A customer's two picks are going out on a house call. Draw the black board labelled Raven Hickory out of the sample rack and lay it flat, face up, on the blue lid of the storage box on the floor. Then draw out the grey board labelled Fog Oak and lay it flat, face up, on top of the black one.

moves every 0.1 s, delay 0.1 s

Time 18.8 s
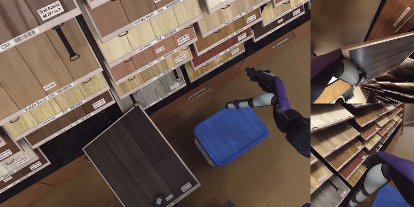C569 R596777372430559540555508583168t526482716i537682718m507683719r478684713l451681680e715813309 L510864262527444578480417448012t531424714i536385717m506386723r478388713l452357691e407803137

L507494506501509501500
L510496510502510501500t499481492i500501499m501519493r501504499
L515500517502512501500
L519504523500515502500
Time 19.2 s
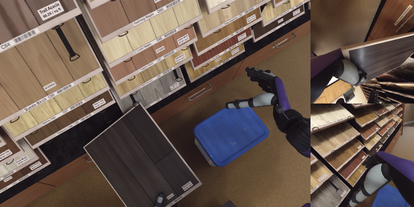C569 R596777372430559540555508583168t526482716i537682718m507683719r478684713l451681680e715813309 L513865265530444578479417448013t531424714i536385717m506386723r478387713l452357691e409805141

L524507531499517502500e501486547
L526509537499519502500t499480492i500502500m501519493e504484557
L528511540499519503500m501520493r500505498e507485561
L528512541498519503500e510484563
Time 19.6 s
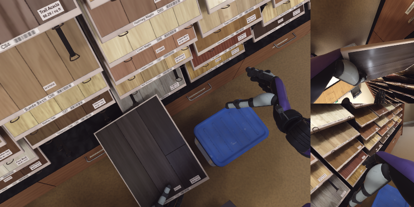C569 R596777372430560540555508583168t526482716i537682718m507683719r478684713l451681680e715813309 L524873279542446573474416452015t529427715i536387716m507385723r479382714l452357691e413806157

L529513542497518503500r500507498e514483565
L528512542497517502500r500506498e519483567
L530512541497516501500e524484567
L529511541497515501500t504477491r500506498e528487563
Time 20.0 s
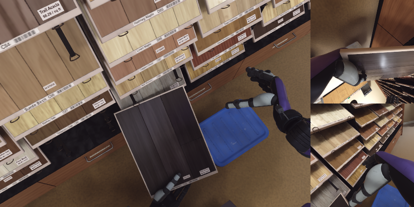C569 R596777372430560540555508583168t526482716i537682718m507683719r478684713l451681680e715813309 L536882296555449567471414458017t525429716i536387716m507384724r479376714l452357691e421806177

L531510541496515502500e529490555
L531510540496515503500r499506498e532487557
L529509539496513502500r499506498
L529508538495512502500t507476491r499506498e537486556
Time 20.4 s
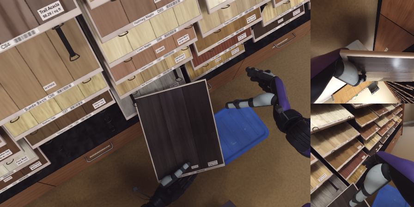C569 R596777372431560540555508583168t526482716i537682718m507683719r478684713l451681680e715812309 L549890311565452559469412463018t521429715i536387716m507382724r479371713l452357691e435808194

L529507536495511502500r499505499e536493545
L527506533495509501500e536497537
L522503527495508500500r500505499e532497531
L516500522495506500500e527496526
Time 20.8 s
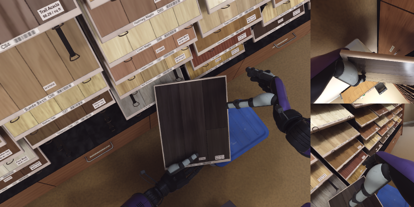C569 R596777372430560540555508583168t526482716i537682718m507683719r478684713l451681680e715813309 L560897324572456553470410468018t519429715i536387716m507381724r479367713l452357691e448811204

L511498516r499505499e522494523
L507497511496503498500e519494520
L504495506r499504499
hold
